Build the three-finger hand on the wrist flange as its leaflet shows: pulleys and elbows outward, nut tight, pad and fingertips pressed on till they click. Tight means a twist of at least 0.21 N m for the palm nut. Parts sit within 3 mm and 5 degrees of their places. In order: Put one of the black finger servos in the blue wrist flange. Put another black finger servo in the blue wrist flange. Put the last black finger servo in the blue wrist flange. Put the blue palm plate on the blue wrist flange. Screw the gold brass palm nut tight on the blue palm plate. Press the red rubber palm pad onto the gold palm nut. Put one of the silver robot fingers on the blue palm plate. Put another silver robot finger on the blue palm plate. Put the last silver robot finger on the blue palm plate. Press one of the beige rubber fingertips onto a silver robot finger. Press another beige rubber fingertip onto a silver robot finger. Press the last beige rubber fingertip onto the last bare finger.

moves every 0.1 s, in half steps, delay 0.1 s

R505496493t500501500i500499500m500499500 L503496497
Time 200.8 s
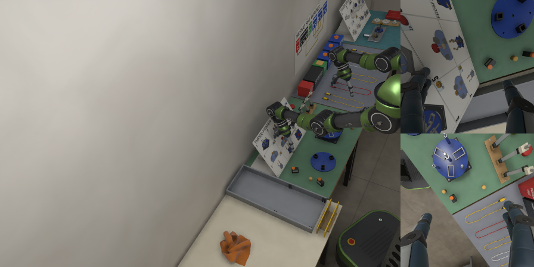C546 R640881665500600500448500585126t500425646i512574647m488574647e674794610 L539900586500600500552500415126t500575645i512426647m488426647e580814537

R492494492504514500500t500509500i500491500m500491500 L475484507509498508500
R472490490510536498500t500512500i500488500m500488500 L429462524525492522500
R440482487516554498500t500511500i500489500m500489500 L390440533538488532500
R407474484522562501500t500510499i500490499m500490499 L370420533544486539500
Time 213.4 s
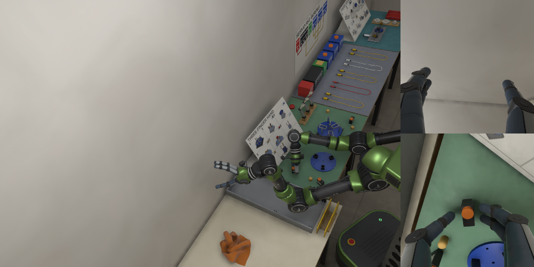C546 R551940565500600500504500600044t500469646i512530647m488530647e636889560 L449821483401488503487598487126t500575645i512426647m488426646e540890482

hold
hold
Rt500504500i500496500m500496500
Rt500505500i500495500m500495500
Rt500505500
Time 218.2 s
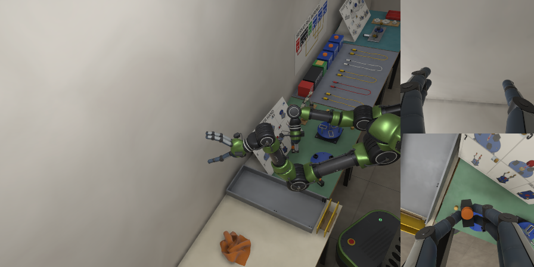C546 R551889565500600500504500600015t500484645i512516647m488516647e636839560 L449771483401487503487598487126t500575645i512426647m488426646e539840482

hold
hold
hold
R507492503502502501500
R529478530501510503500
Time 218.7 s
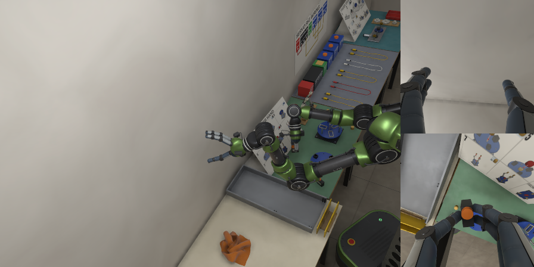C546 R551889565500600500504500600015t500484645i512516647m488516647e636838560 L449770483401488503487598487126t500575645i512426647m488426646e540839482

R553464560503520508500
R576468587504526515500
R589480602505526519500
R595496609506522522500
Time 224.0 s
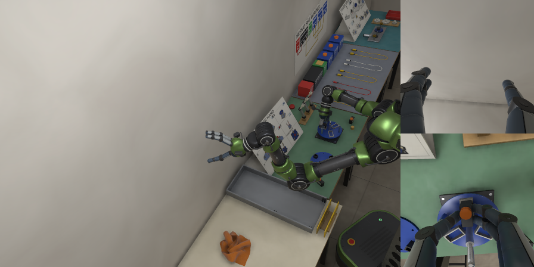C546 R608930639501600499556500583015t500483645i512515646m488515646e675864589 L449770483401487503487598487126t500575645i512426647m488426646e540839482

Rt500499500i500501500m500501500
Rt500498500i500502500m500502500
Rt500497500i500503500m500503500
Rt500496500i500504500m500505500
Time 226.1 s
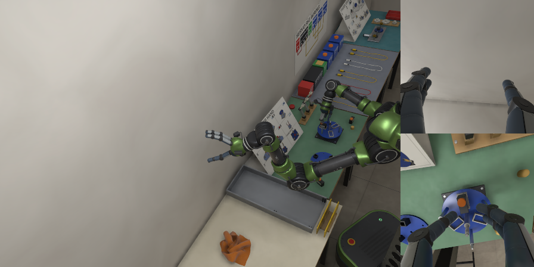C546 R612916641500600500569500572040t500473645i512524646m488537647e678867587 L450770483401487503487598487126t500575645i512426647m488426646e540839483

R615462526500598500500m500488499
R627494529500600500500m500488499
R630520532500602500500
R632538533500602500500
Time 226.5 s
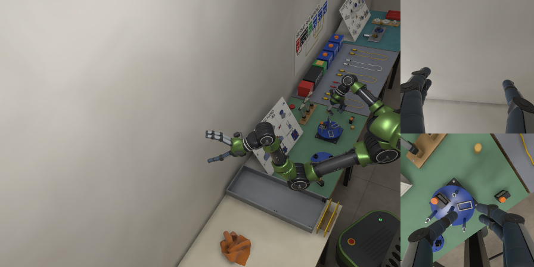C546 R630911645501600499597500526035t500474645i512524646m488527647e690877581 L449770483401488503487598487126t500575645i512426647m488426646e540839482

R627554533500600500500
R620568530502600501500
R601574524502592501500
R573572517503578499500
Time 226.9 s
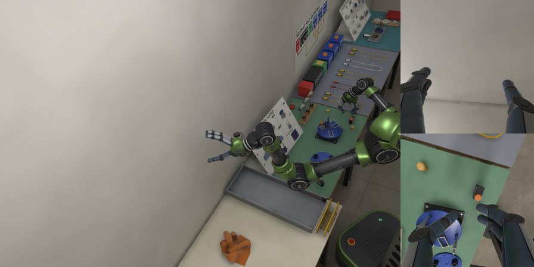C546 R650920651500600499595500469034t500474645i512524646m488526647e702884571 L450770483401487503487598487126t500575645i512426647m488426646e540839482

R545560511503556499500
R522544505501534498500
R511528500
R504514500
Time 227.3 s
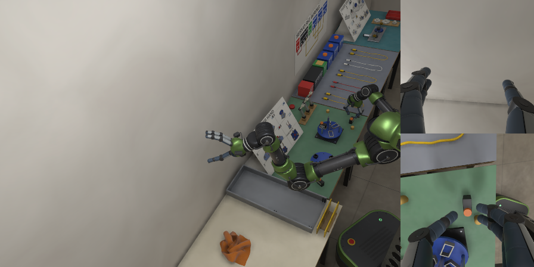C546 R657929652500600499581500441034t500474645i512524646m488526647e707887565 L449770483401488503487598487126t500575645i512426647m488426646e540839482

hold
hold
hold
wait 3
R500500500
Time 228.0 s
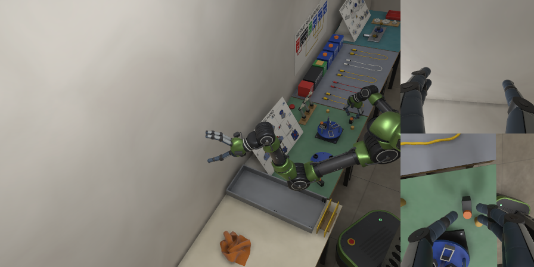C546 R657931652500600499580499440034t500474645i512524646m488526647e707887564 L449770483401488503487598487126t500575645i512426647m488426646e540839482

hold
hold
hold
R503518499t500495500i500505500m500504500
R503536499502500501500
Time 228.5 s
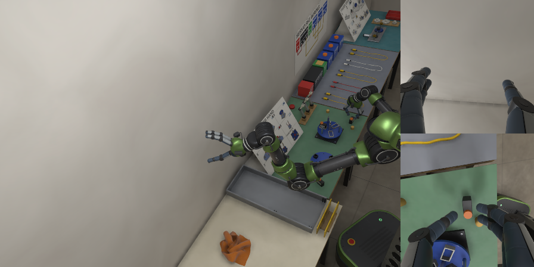C546 R657931653500600499580499440034t500474645i512525646m488526647e707887564 L449770483401488503487598487126t500575645i512426647m488426646e540839482

R503544497m500504500
R503536499
R503524499
R503516499
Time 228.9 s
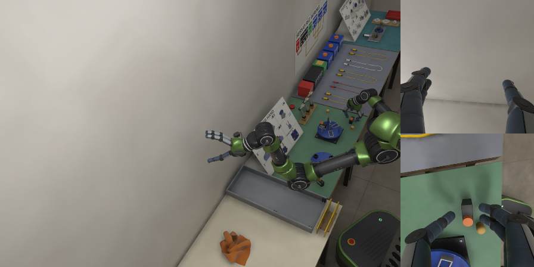C546 R657937652500600500580500440043t500469645i512529646m488530647e707887563 L449770483401488503487598487126t500575645i512426647m488426646e540839482

hold
R504506500
hold
hold
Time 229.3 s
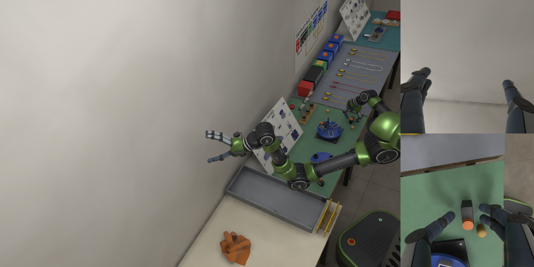C546 R657939652500600500580500440043t500469645i512529646m488530647e707887563 L449770483401488503487598487126t500575645i512426647m488426646e540839482

hold
Rt500504500i500497500m500496500
Rt500505500i500496500m500495500
Rm500495500
Rt500505500i500496500m500495500
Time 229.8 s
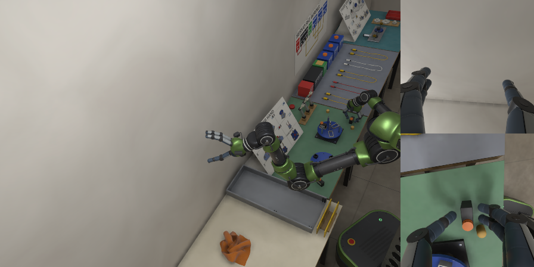C546 R657939653500600500580500440037t500473645i512527646m488526647e707887563 L449770483401488503487598487126t500575645i512426647m488426646e540839482

Rt500505500i500496500m500495500
Rt500505500i500496500m500495500
Rt500505500i500496500m500495500
Rt500505500i500496500m500495500
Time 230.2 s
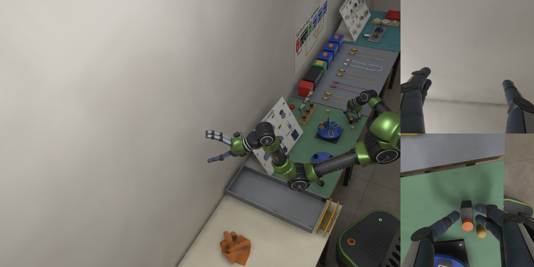C546 R657939653500600500580500440026t500478645i512522646m488521647e707887563 L449770483401488503487598487126t500575645i512426647m488426646e540839482

Rt500505500i500496500m500495500
Rt500505500i500496500m500495500
Rt500502500i500496500m500495500
Rt500499500i500496501m500500499
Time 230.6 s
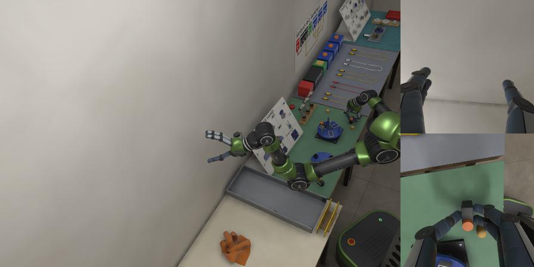C546 R657939653500600500580500440017t500483646i512518646m488517647e707887563 L449770483401488503487598487126t500575645i512426647m488426646e540839482

Rt500503499i500499500m500497499
Rt500508497i500497499m500495498
Rt500513495i500495497m500492497
Ri500493497m500491497
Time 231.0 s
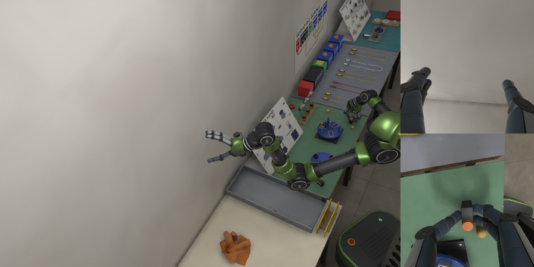C546 R657939653500600500580500440016t500484645i512517647m488516647e707887563 L449770483401488503487598487126t500575645i512426647m488426646e540839482

hold
Rt500509497m500490497
hold
hold
R499460482500492500500
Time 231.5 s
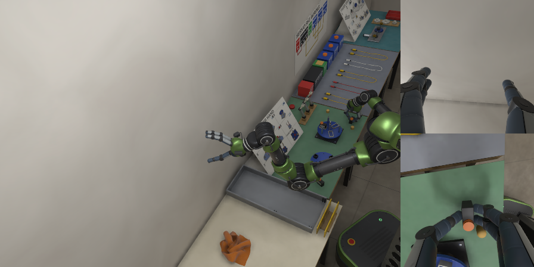C546 R657939653500600500580500440015t500484645i512517646m488516647e707887563 L449770483401488503487598487126t500575645i512426647m488426646e540839482

R496424463500484500500
R486400437500476500500
R475398417499474497500
R459404404499470497500
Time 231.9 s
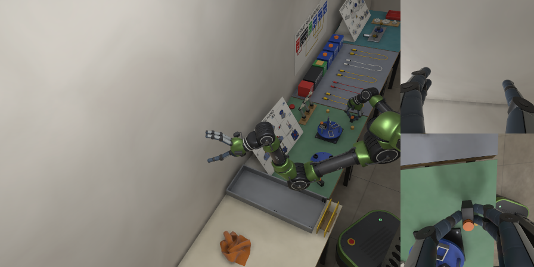C546 R656930648500600500584500446015t500484645i512517646m488516647e708888561 L449770483401487503487598487126t500575645i512426647m488426646e540839482

R445412400499468497500
R427424407498466499500
R411434418496464498500
R392448433496464498500
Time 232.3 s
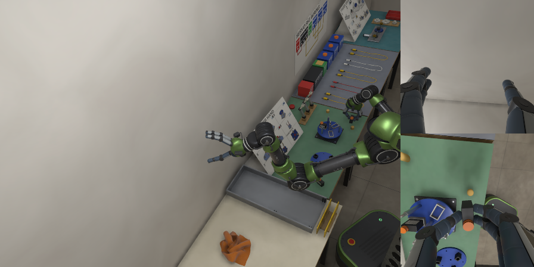C546 R648915632501600501592499461015t500484645i512517646m488516647e707889556 L449770483401487503487598487126t500575645i512426647m488426646e540839482

R378466449496462498500
R374500469496464498500
R382532486498464499500
R409562498498472499500
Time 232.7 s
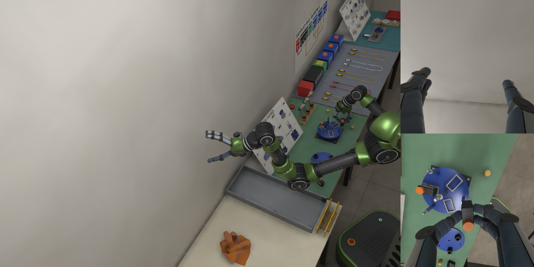C546 R629909623503600500598497481015t500484645i512517646m488516647e698886561 L449770483401488503487598487126t500575645i512426647m488426646e540839482

R443574501500478500500
R473568501
R491552500
R500534500
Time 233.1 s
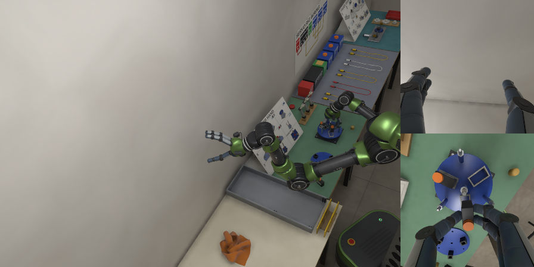C546 R617920623504600499600495495015t500484645i512517646m488516647e692884564 L449770483401488503487598487126t500575645i512426647m488426646e540839482

R503522499499498502500
R503512499
hold
R503502499
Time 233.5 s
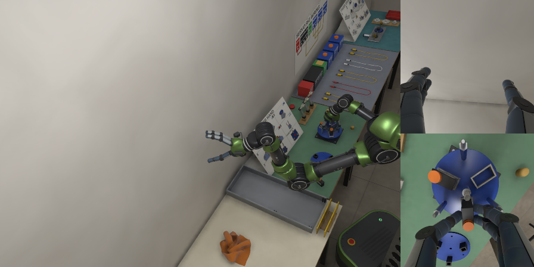C546 R616925623504600499600496497015t500484645i512517646m488516647e693884563 L449770483401487503487598487126t500575645i512426647m488426646e540839482

hold
hold
hold
R504500500
R504504500
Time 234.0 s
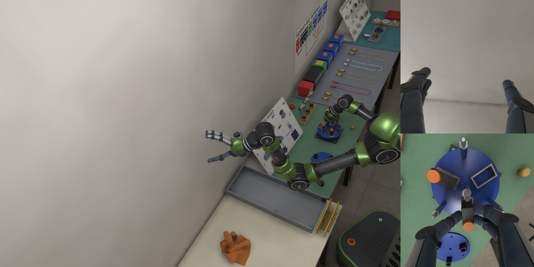C546 R616925623504600499600496497015t500484645i512517646m488516647e693884563 L449770483401487503487598487126t500575645i512426647m488426646e540839482

R504506500
R504508502
R502512501
R503516499
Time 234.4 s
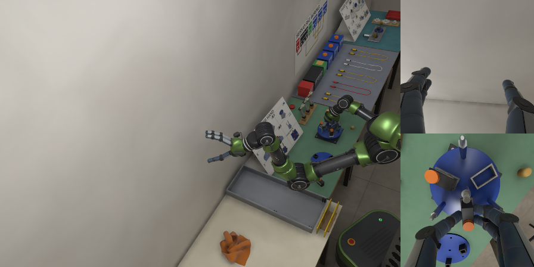C546 R616927623504600499600496497015t500484645i512517646m488516647e693885563 L449770483401488503487598487126t500575645i512426647m488426646e540839482

R503516499
R505514498
R504512500
hold
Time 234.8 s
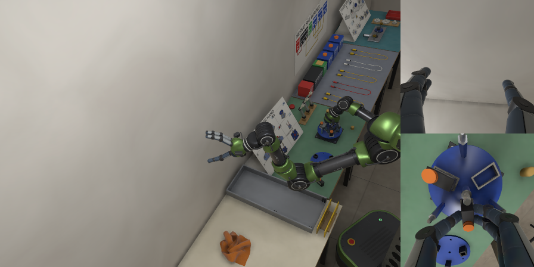C546 R616929623503600499600497497015t500484645i512517646m488516647e693885563 L450770482401487503487598487126t500575645i512426647m488426646e540839482

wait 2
R504498502
R504492502
R504488502
R502488501
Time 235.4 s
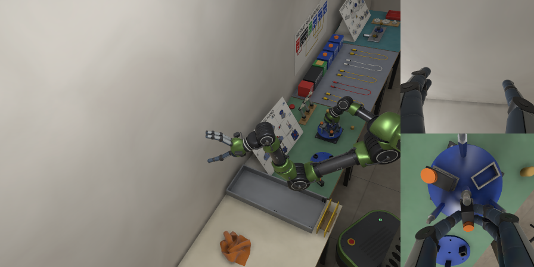C546 R616929623503600499600496497015t500484645i512517646m488516647e693885563 L449770483401488503487598487126t500575645i512426647m488426646e540839482

R503488499
hold
hold
hold
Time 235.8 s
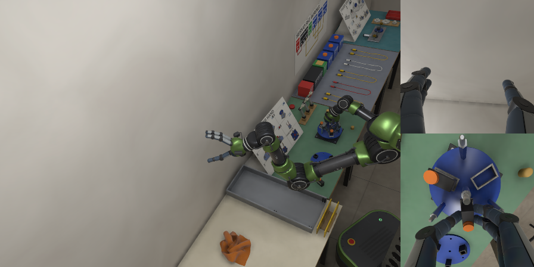C546 R616927623504600499600496497015t500484645i512517646m488516647e693885563 L449770483401488503487598487126t500575645i512426647m488426646e540839482

hold
R502498501487498501500
R502496501475498502500
R503496503471500503500
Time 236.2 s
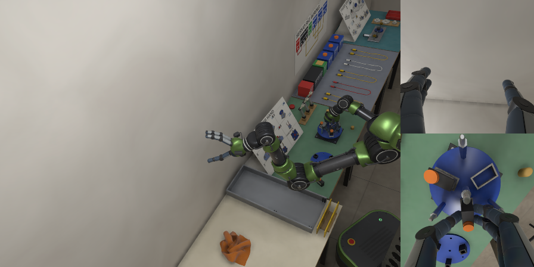C546 R616927623504600498600496497015t500484645i512517646m488516647e693884564 L449770483401487503487598487126t500575645i512426647m488426646e540839482

R503496503475500502500
R504498502484500502500
R502496501490500502500
R503498499
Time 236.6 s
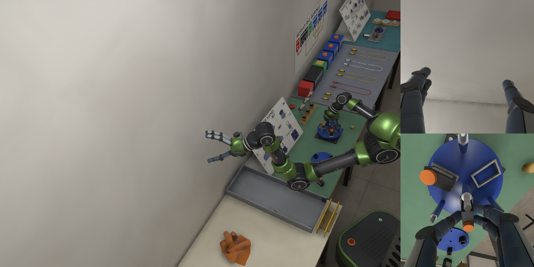C546 R616927623502599483600497498015t500484645i512517646m488516647e691882569 L449770483401488503487598487126t500575645i512426647m488426646e540839482

R503498499496500500500
hold
hold
hold
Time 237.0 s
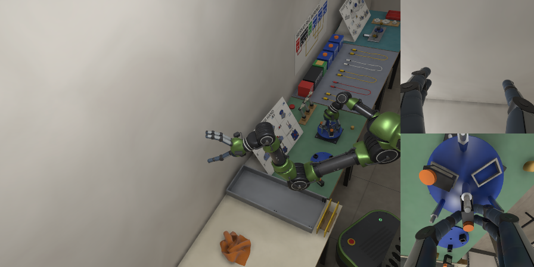C546 R616927623502598480600497498015t500484645i512517646m488516647e690882570 L449770483401487503487598487126t500575645i512426647m488426646e540839482

hold
R504500502497500501500
R504504502
R504508502t500509497i500492497m500490496
R503512499
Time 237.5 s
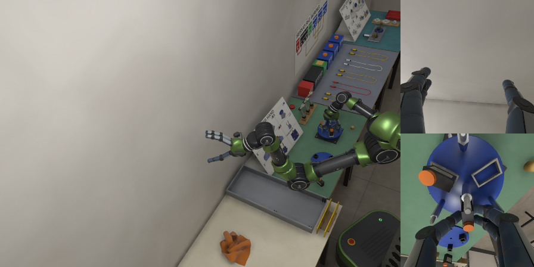C546 R616927623502598479600498498015t500484645i512517646m488516647e690881570 L449770483401488503487598487126t500575645i512426647m488426646e540839482

R503514499
R503512499
R503510499
R502510501
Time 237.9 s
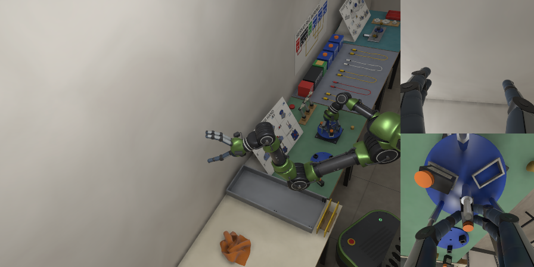C546 R616929623502598479600498498015t500484645i512517646m488516647e690881570 L450770483401487503487598487126t500575645i512426647m488426646e540839482

R502508501
hold
hold
R502498501
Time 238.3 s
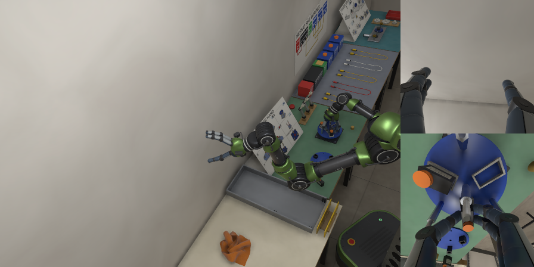C546 R617929623500598480600499498015t500484645i512517646m488516647e691882570 L450770482401487503487598487126t500575645i512426647m488426646e540839482

R502490501
R502484501
R502482501
R503486499
